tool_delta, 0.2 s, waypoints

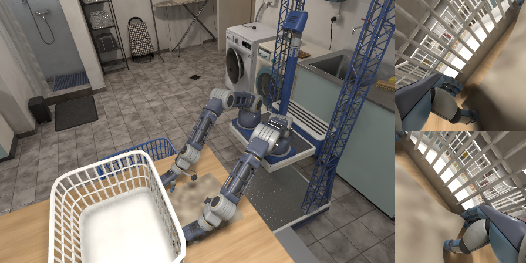R -205 923 713, -20 97 -11, -86 -23 -46, 45, tips 12 12 105, 18 69 106, 4 70 105, -11 69 103. L -98 925 477, -21 98 -7, 91 22 34, 51, tips 13 -7 105, 18 -70 106, 3 -70 105, -11 -70 102. Camera 1825, -4 63 78, 100 6 0

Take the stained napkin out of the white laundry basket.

R500500500500500500504t500497500i500501500m500500500r500501500 L500501503500500500499t499501500i500500500m500500500r500500500
